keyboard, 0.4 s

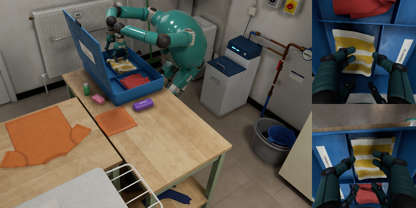R -265 1017 1774, 0 100 -1, 83 0 56, 40, tips 0 -29 146, 12 28 147, -12 28 147. L -204 1019 1681, 0 100 0, -83 0 -56, 39, tips 0 29 145, 12 -28 147, -12 -28 147. Base. Camera 1925, 3 64 77, 100 -4 0

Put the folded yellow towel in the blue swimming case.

R> a9 f15 x11 thumb 0 6 -1 index 0 -4 0 middle 0 -4 0 L> a2 f14 s7 x13 thumb 0 -10 -3 index 0 7 -2 middle 0 8 -2
